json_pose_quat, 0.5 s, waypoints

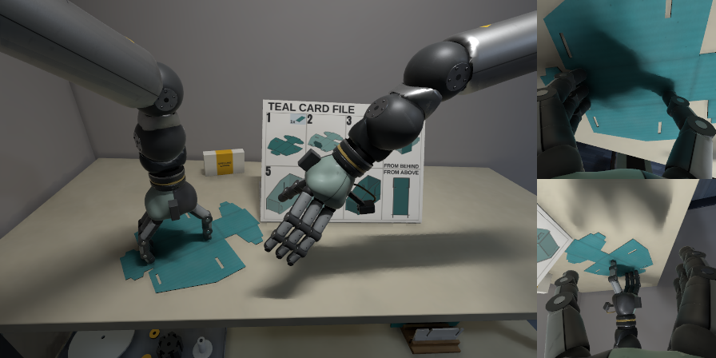R 464 -5 118, 20 54 -82, -93 36 0, 126, tips 0 -75 145, 23 74 147, 0 74 147, -23 74 147. L 560 189 19, 1 0 -100, 13 -99 0, 99, tips 0 58 145, 23 -58 147, 0 -58 147, -23 -58 146. Base. Camera 149 140 409, 81 -28 -52, -30 -95 6
{"right": {"position": [0.464, -0.005, 0.118], "rotation": [0.248, -0.539, 0.786, 0.172], "gripper": 0.126, "thumb": [0.000, -0.075, 0.145], "index": [0.023, 0.074, 0.147], "middle": [0.000, 0.074, 0.147], "ring": [-0.023, 0.074, 0.147]}, "left": {"position": [0.560, 0.189, 0.019], "rotation": [0.002, -0.998, -0.065, -0.005], "gripper": 0.099, "thumb": [0.000, 0.058, 0.145], "index": [0.023, -0.058, 0.147], "middle": [0.000, -0.058, 0.147], "ring": [-0.023, -0.058, 0.146]}, "base": [0.000, 0.000, 0.000]}

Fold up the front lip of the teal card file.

{"right": {"position": [0.465, -0.005, 0.118]}, "left": {"position": [0.548, 0.184, 0.015], "rotation": [0.005, -0.997, 0.081, -0.002], "gripper": 0.097, "thumb": [0.000, 0.057, 0.145], "index": [0.023, -0.057, 0.147]}}
